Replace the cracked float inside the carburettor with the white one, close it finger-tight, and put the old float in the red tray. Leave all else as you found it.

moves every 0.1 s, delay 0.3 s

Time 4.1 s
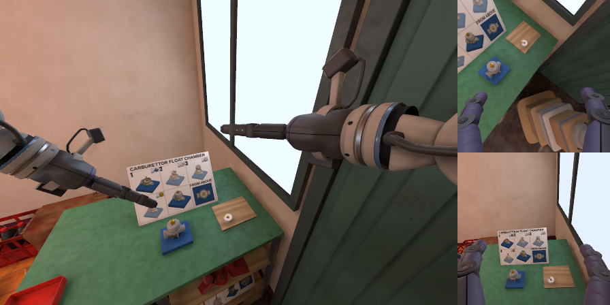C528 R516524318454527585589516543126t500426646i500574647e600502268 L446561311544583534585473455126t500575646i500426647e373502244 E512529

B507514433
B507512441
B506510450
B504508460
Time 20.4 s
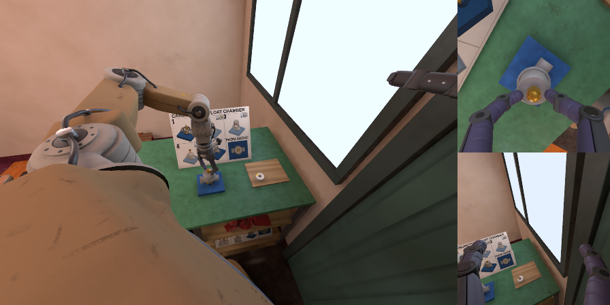C544 R568518293514527595597516481126t500426646i500574647e603495200 L476636360500600500575500434029t500523646i500478647e430541351 E549545

hold
Lt500495500i500506500
Lt500495500i500506500
Lt500495500i500506500
Lt500499500i500502499
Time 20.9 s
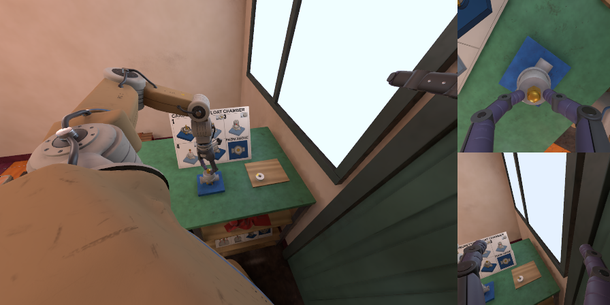C544 R568518293514527595597516481126t500426646i500574647e603495200 L476636360500600500575500434020t500519646i500482647e430541351 E549545

Lt500493497i500512495
Lt500486493i500522489
L500499498500498500500t500480490i500529484
L500498498500486500500t500481491i500528485
L500497498500472500500
L500498498500459500500
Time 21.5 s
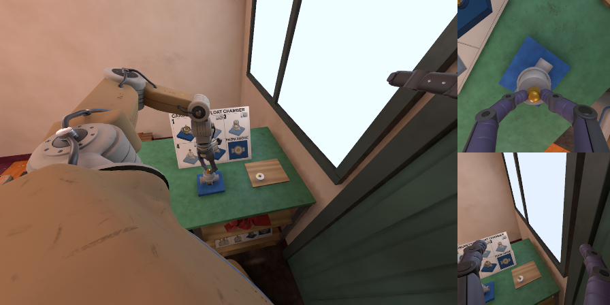C544 R568518293514527595597516481126t500426646i500574647e603495200 L476636360500600500575500434013t500516646i500486646e430541351 E549545

L500498498500451500500
L500497499500446500500
L500498499500445500500e502499501
L500498498500444500500
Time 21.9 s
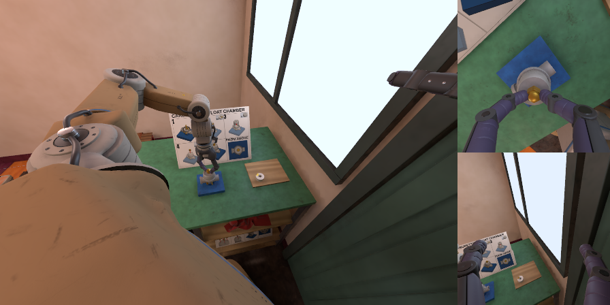C545 R568518293514527595597516481126t500426646i500574647e603495200 L476636360500600500597500476013t500515645i500486646e430542351 E549545

L500497498500444500500
L500497499500446500500
L500498499500446500500
L500498499500446500500
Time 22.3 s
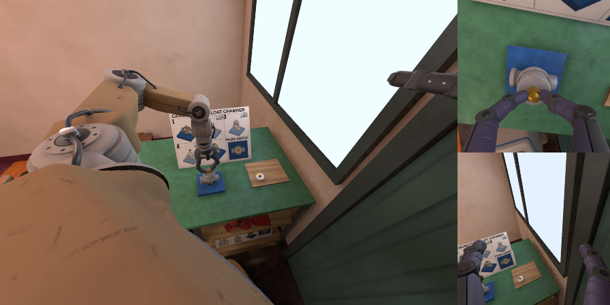C544 R568518293514527595597516481126t500426646i500574647e603495200 L476636360500600500583500556013t500515645i500486646e430542351 E549545

L500497499500445501500
L500497499500444501500e502499501
L500498499500444500500
L500498499500444500500
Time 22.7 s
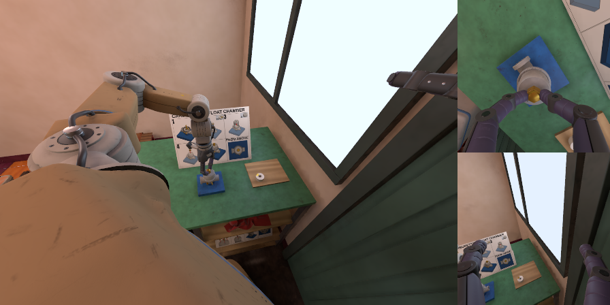C544 R568518293514527595597516481126t500426646i500574647e603495200 L476636360500600500516500599013t500515645i500486646e430543351 E549545

L500497499500445500500
L500497499500445500500
L500498499500445500500e502499501
L500498499500446500500
